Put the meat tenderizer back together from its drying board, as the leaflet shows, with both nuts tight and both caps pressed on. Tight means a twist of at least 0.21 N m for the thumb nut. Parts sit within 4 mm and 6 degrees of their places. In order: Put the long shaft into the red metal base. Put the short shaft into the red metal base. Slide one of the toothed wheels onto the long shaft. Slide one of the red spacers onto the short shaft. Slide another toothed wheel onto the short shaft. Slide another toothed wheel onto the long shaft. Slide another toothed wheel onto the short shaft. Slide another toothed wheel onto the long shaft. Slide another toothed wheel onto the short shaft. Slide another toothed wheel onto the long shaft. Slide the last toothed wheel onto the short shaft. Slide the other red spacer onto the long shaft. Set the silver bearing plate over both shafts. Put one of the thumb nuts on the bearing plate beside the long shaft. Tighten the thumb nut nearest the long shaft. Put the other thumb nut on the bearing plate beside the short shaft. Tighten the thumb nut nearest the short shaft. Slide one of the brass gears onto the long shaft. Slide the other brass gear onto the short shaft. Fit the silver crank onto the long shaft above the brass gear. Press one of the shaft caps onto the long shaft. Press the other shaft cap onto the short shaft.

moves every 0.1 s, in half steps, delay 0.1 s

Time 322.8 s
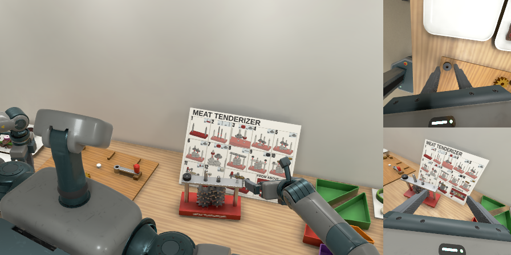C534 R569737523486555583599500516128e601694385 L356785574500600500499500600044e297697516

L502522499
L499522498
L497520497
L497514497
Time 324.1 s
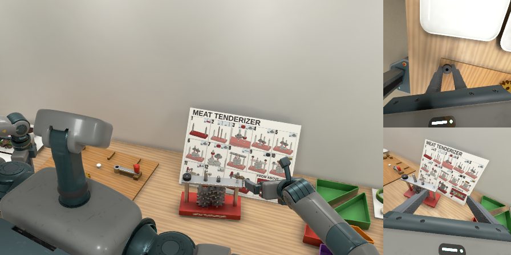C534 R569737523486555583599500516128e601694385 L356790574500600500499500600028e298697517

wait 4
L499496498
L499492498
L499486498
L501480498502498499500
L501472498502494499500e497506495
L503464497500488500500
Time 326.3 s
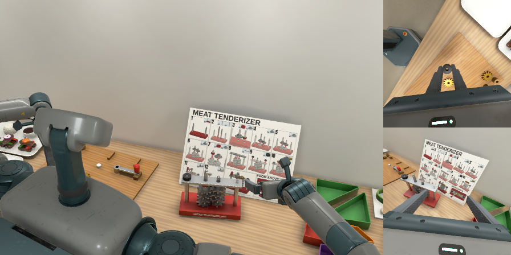C534 R569737523487555583599500516128e601693385 L383766570499600500448499585028e307696532

L620452478500458500500e585470587
Re501510502 L619456474500458500500
L622454476499458498500e596464582
L622456476499456498500
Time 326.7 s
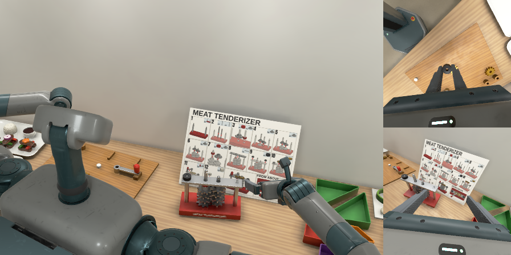C534 R569737523486555583599500516128e601693385 L402759568499600500430499571028e319693545

L622454476499456498500
L620458476500456500500e616464568
Re501506502 L620462476500458500500
L619462479500458500500
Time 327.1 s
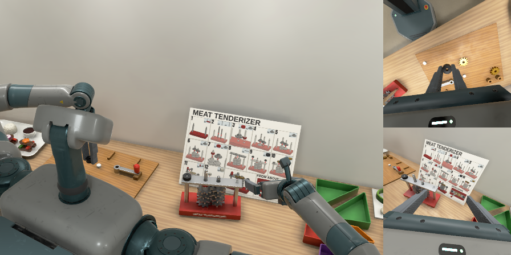C534 R570737523486555583599500516128e601694385 L421753564500600500415500552028e336688558

L619462479500458500500
L619466479499458498500
L619468481501458498500
L620468483501458498500
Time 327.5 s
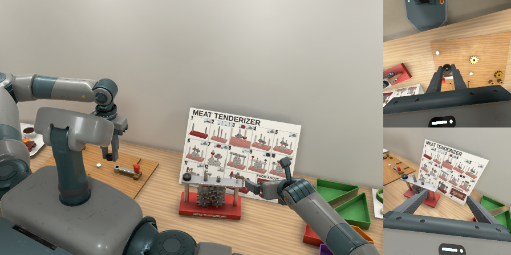C534 R570737523486555583599500516128e601694385 L440747562499600499405499532028e355682566

L619468481502458499500
L621470480500460500500
L620472478500460500500e627468512
L618474477499462498500
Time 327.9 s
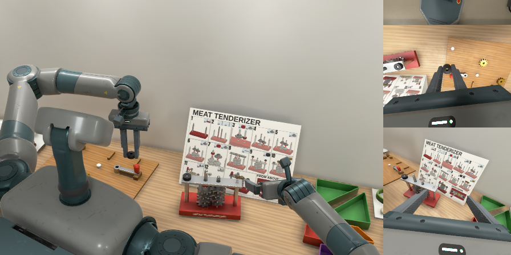C534 R570737523486555583599500516128e601694385 L459743559499600500400499509028e375678571

L616478477501462498500
L614482478501464498500
L613488480501466498500
L611494483501466498500
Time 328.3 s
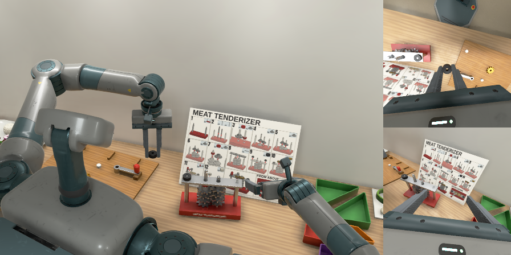C534 R570737523486555583599500516128e601695385 L478739556499600500401499488028e394673571

L607498484501468498500
L604500485499468498500
L601500483500468500500
L599498484500468500500
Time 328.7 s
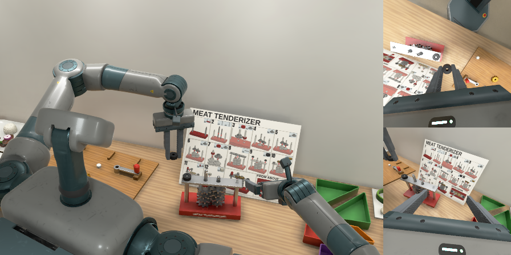C534 R570737523486555583599500516128e601695385 L495739554500600500404499471028e411672569

L599500482502468499500
L599500482501468498500
L598500480501470498500
L600498479501470498500
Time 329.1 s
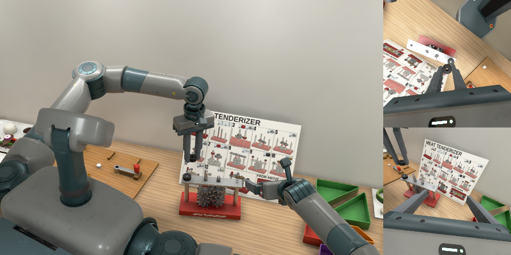C534 R570737523486555583599500516128e601695385 L511739551499600499411499455028e427672565

L600494479501470498500
L601494481501468498500
L597494484501468498500
L591498486502468499500
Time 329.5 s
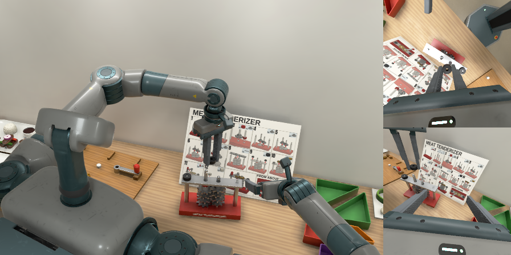C534 R570737523486555583599500516128e601695385 L527739548499600499420499440028e442672558

L584504488502470499500
L574510489501472498500
L561518490501476498500
L547528490501478498500
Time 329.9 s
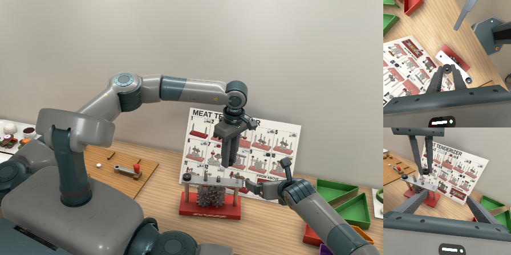C534 R570737523486555583599500516128e601695385 L541739546499600499431499428028e456673549

L531538492501478498500
L517544495502480499500
L506546498500482500500
L499544498500486500500
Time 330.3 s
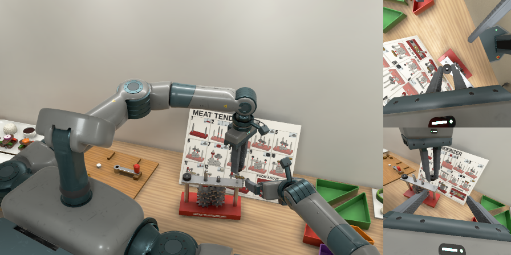C534 R570737523486555583599500516128e601695385 L548745545500600500440500420028e462676545

L496538501499488498500
L496532501499490498500
L496524501
L496516499500496500500
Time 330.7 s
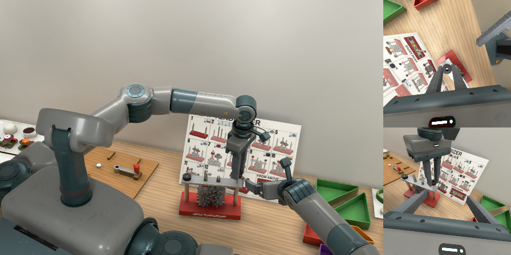C534 R570737523486555583599500516128e601695385 L548751545500600500446500416028e462680546

hold
hold
hold
L498498499
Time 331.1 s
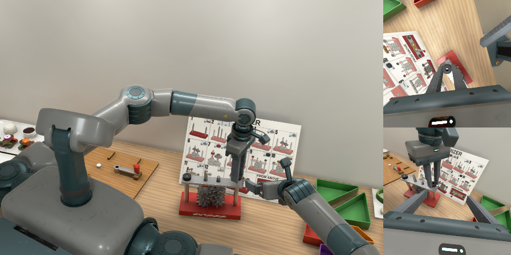C534 R570737523486555583599500516128e601695385 L548754545500600500448500415028e462681546

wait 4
L494498500
hold
hold
hold
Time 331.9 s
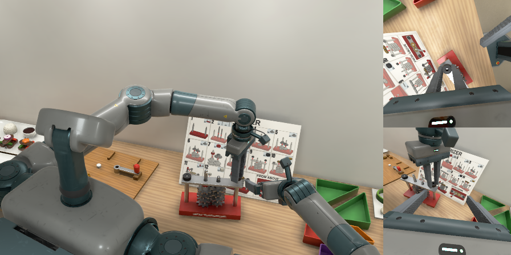C534 R570737523486555583599500516128e601695385 L548754545500600500448500415028e462681546

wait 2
L496498499
L496500499
L496502499
L498506499
L497508497
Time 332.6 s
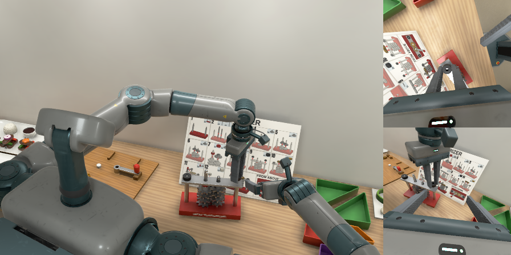C534 R570737523486555583599500516128e601695385 L548754546500600500448500415028e462681546

L499510496
L497512497
L497512497
L497510497
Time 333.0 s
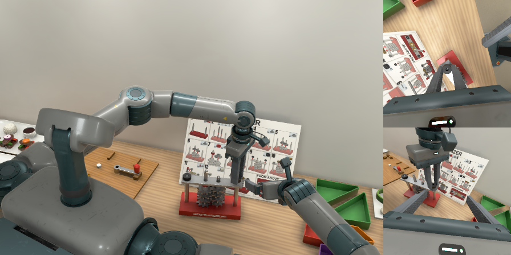C534 R570737523486555583599500516128e601695385 L548756545500600500448500415028e462682546

L497510497
L497512497
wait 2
L496512499
hold
L496508499
L496506499
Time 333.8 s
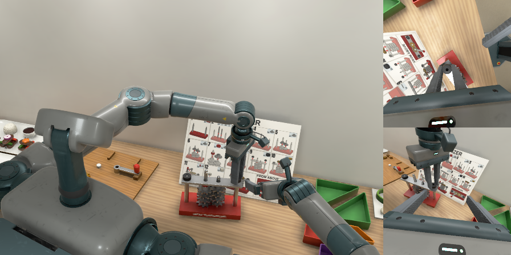C534 R570737523486555583599500516128e601695385 L548756545500600500448500415028e462682546

L496502499
L496500499
L496498499
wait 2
L496496501
hold
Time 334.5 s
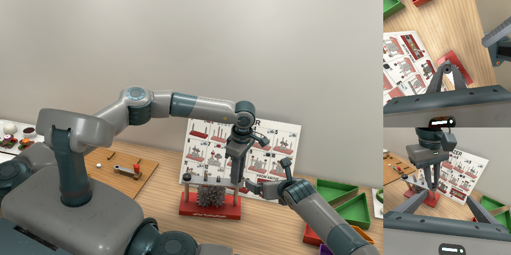C534 R570737523486555583599500516128e601695385 L548756545500600500448500415028e462682546

hold
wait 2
L498498501
hold
L498500501
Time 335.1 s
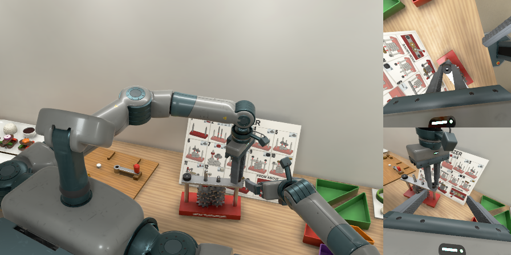C534 R570737523486555583599500516128e601695385 L548756546500600500448500415028e462682546

L498502501
L498504501
L498504499
hold
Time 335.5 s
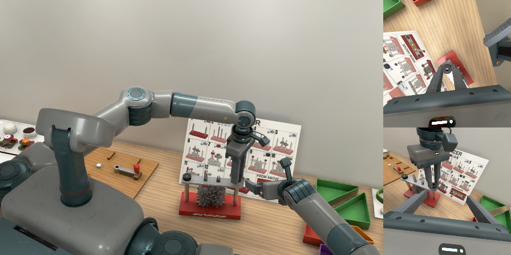C534 R570737523486555583599500516128e601695385 L548756546500600500448500415028e463683546

hold
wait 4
L496500499
hold
L495502497
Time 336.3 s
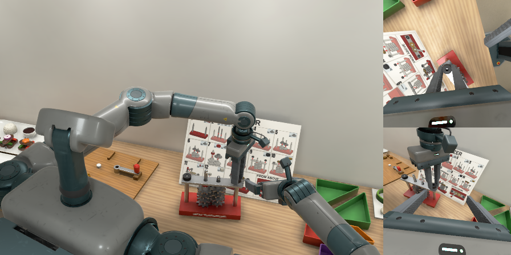C534 R570737523486555583599500516128e601695385 L548757546500600500448500415028e463683546

L495502497
L495502497
L495502497
L495502497
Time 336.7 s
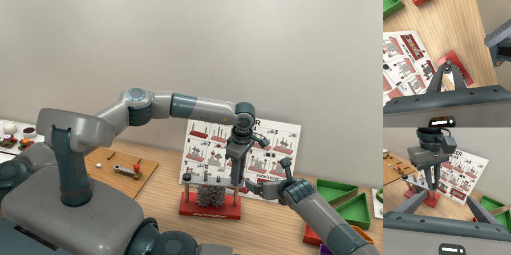C534 R570737523486555583599500516128e601695385 L548757546500600500448500415028e462683546

hold
hold
L495502497
L495506497500502500500
L495508497500514500500
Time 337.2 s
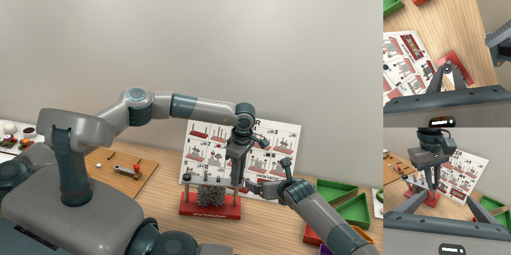C534 R570737523486555583599500516128e601695385 L548758546500600500448500415028e462683546

L495508497500534500500
L496508499500572500500
L496508499500608500500
L496508499500632500500
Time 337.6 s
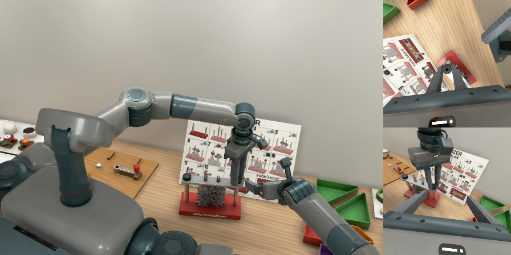C534 R570737523486555583599500516128e601695385 L548758546500600500436500423028e463684546

L496508499500644500500
L498508499500648500500
L497508497501650502500
L497508497501650502500
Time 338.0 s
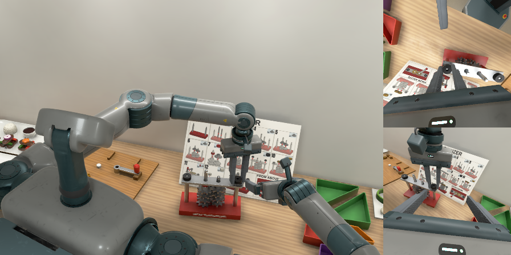C534 R570737523486555583599500516128e601695385 L549758546500600500401500486028e463685546

L497508497500650500500
L495506497500652500500
L495506497500652500500
L495506497501652502500
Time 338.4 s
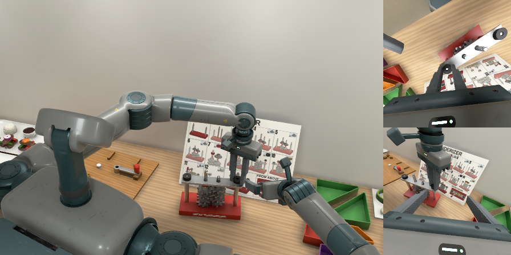C534 R570737523486555583599500516128e601695385 L549758545500600500421500561028e463687546

L495506497501650502500
L495506497501650502500
L495506497500650500500
L495506497500650500500
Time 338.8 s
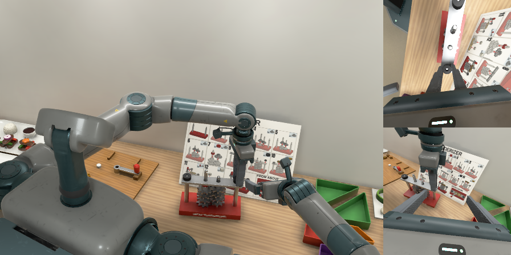C534 R570737523486555583599500516128e601695385 L549758544500600500490500599028e463688546

L495506497500650500500
L495504497500650500500
L495504497500652500500
L495504495500652500500
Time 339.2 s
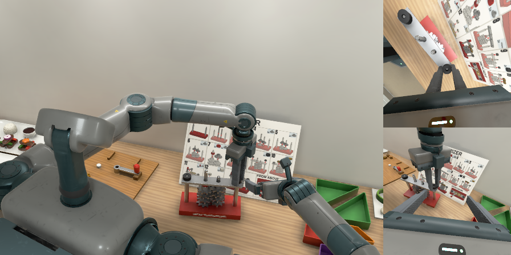C534 R570737523486555583599500516128e601695385 L549758544500600500564500577028e463689546

L493504496500652500500
L493506498500650500500
L493506498500650500500
L496506499500650500500
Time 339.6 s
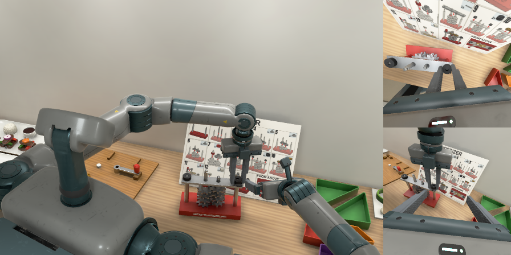C534 R570737523486555583599500516128e601695385 L548758544500600500600500506028e463690547

L496504499500650500500
L496504499500650500500
L496504499500646500500
L496506499500622500500
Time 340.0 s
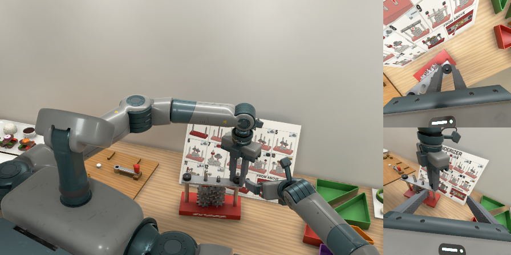C534 R570737523486555583599500516128e601695385 L548758545500600500574500433028e463690547

L496506499500590500500
L496506499500554500500
L495506497500528500500
hold
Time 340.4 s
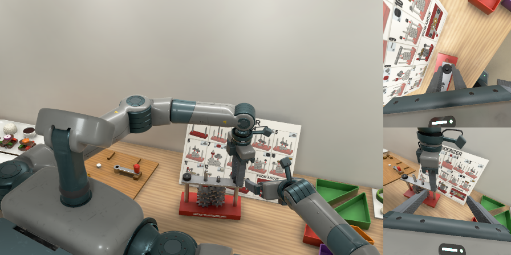C534 R570737523486555583599500516128e601695385 L548758545500600500527500404028e463691547

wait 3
L495502497
L495498497
hold
hold
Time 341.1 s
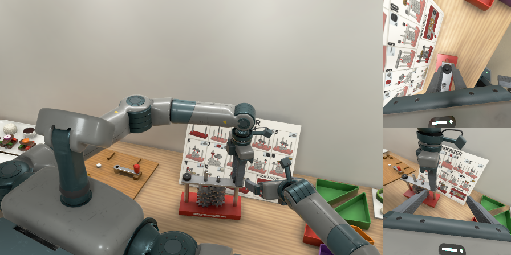C534 R570737523486555583599500516128e601695385 L548758545500600500522500402028e462690547

L495498497500500500515
L495498497500500500510
hold
hold
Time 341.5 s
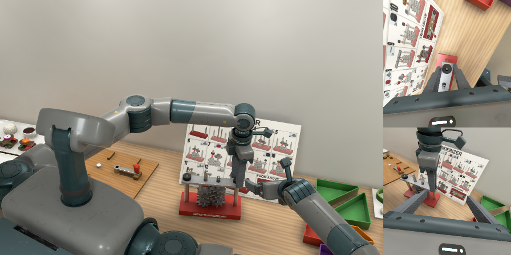C534 R570737523486555583599500516128e601695385 L548758545500600500522500402038e462690547

hold
hold
L498496501500486500500
L498494501500464500500
L498494501500426500500
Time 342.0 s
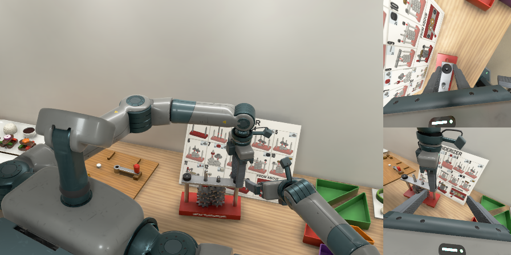C534 R570737523486555583599500516128e601695385 L548758545500600500525500403038e462690547

L498496499500392500500
L498498499500366500500
L498500499500354500500
L498500499500350500500
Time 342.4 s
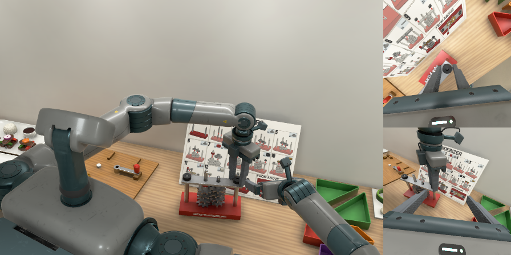C534 R570737523486555583599500516128e601695385 L548757545500600500573500432038e463690547

L498498499500348500500
L498498499502348499500
L498498499502348499500
L496498499502348499500
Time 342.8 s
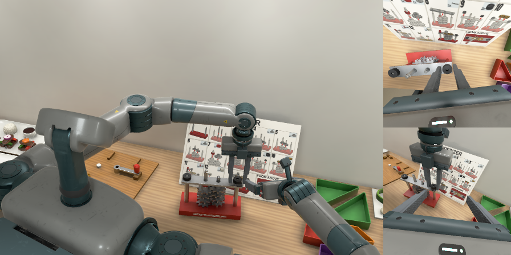C534 R570737523486555583599500516128e601695385 L548758544500600500600500507038e463689546

L496498499499348498500
L494498500499348498500
L496498499499348498500
L496498499500348500500
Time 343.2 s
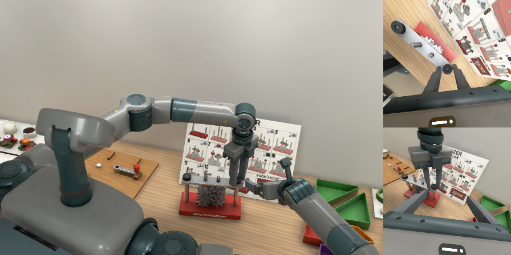C534 R570737523486555583599500516128e601695385 L548758544500600500563500578038e463689547

L498498499500348500500
L498498499500348500500
L498498501502348499500
L496498501502348499500
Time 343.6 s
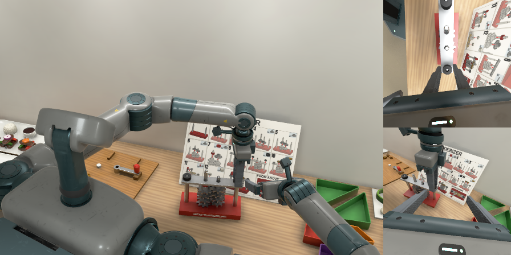C534 R570737523486555583599500516128e601695385 L549758544499600500486500599038e463688547

L496498501502348499500
L498498499500348500500
L498496499499348498500
L497496497500348500500e506488492
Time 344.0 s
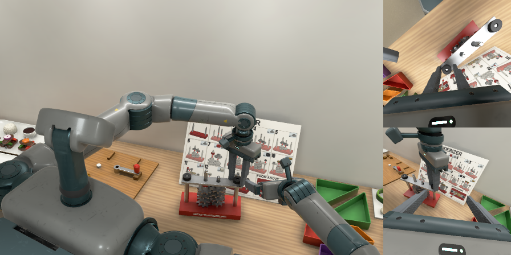C534 R570737523486555583599500516128e601695385 L549758545499600500418500557038e463687546

L497498497500348500500
L498498499500348500500
L498498499500348500500
L498498499502348499500
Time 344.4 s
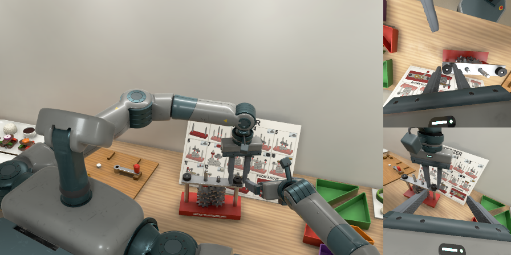C534 R570737523486555583599500516128e601695385 L549758545500600499402500479038e463685546

L498498499502354499500
L497498497500380500500
L495496497500410500500
L496496499500446500500
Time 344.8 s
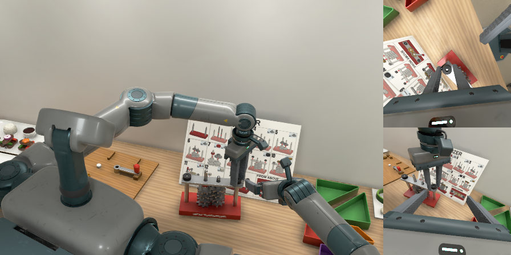C534 R570737523486555583599500516128e601695385 L549758545500600500442500418038e463683546

hold
hold
hold
hold
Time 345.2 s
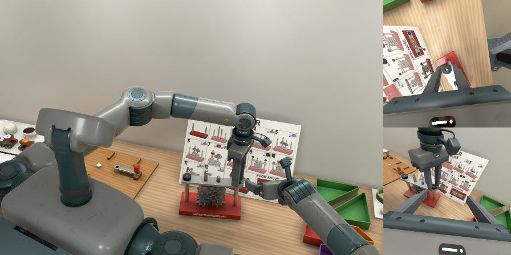C534 R570737523486555583599500516128e601695385 L548757545500600500457500410038e463682545

hold
L496498499500500500495
hold
L496498499500500500495
hold
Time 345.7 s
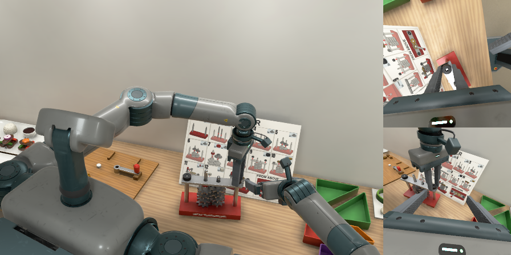C534 R570737523486555583599500516128e601695385 L548757545500600500457500410033e463682545

L495498497500500500495
hold
L495498497500500500495
hold
L495498497500500500504
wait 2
L496498499500516500500
L496498499500536500500
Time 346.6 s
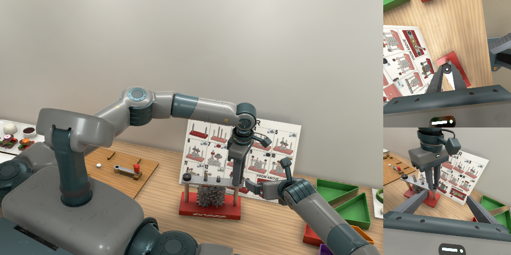C534 R570737523486555583599500516128e601695385 L548757545500600500457500410027e463682545

L496500499500576500500
L496500499500610500500
L496500499500634500500
L496500499500646500500
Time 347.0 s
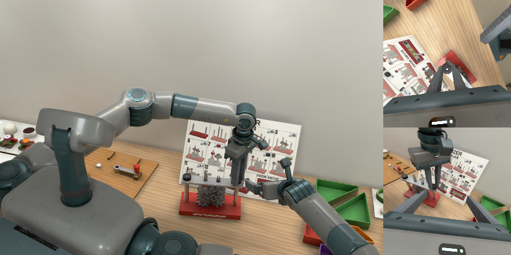C534 R570737523486555583599500516128e601695385 L549758545500600500431500427027e463683546

L496498499498650501500
L496498499498652501500
L496498499500652500500
L496498499500652500500
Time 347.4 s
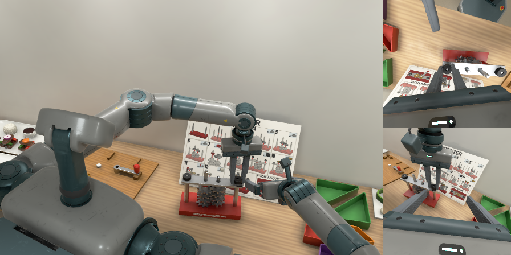C534 R570737523486555583599500516128e601695385 L549758545500600500400500498027e463685546

L496498499500652500500
L496498499500652500500
L496496499500652500500
L496496501501652502500
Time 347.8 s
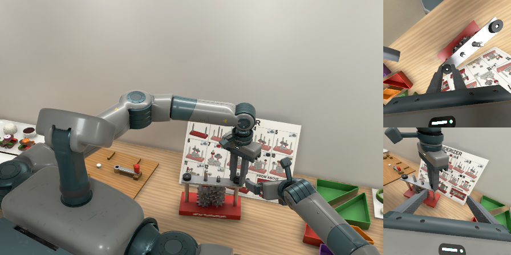C534 R570737523486555583599500516128e601695385 L549758545500600500431500572027e463686547

L496496499501652502500
L496496499501652502500
L496496499500652500500
L496496499500652500500
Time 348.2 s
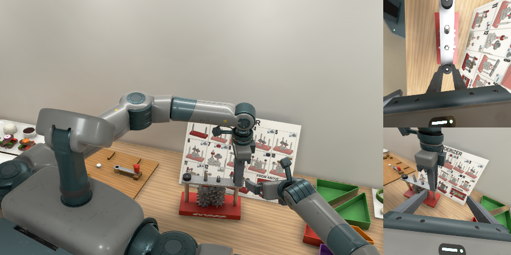C534 R570737523486555583599500516128e601695385 L549758544500600500505500600027e463688547

L496496499500652500500
L496496499500652500500
L496496499500652500500
L496498499500652500500
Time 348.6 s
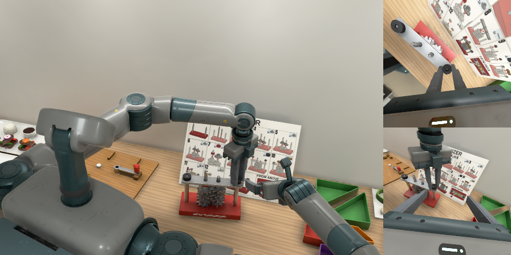C534 R570737523486555583599500516128e601695385 L548758544500600500577500564027e462689547

L496498499500652500500
L496498499502652499500
L496496499502652499500
L496496499500652500500
